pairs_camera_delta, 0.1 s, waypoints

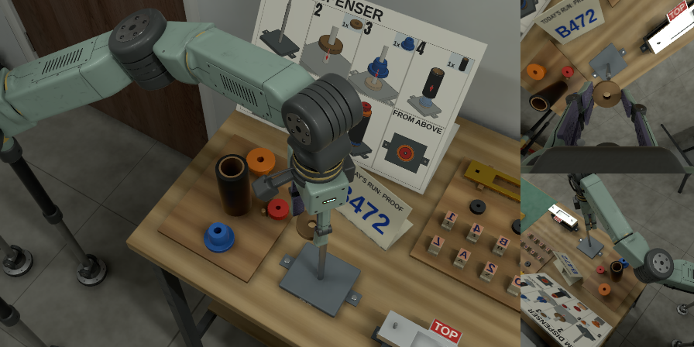R 77 67 890, 3 55 83, 32 78 -53, 46. Camera 1005, -4 -55 -83

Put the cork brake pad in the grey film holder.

position x=+18 y=+1 z=+6 rotation rx=-0.2 ry=+0.4 rz=+0.6 grip=-5
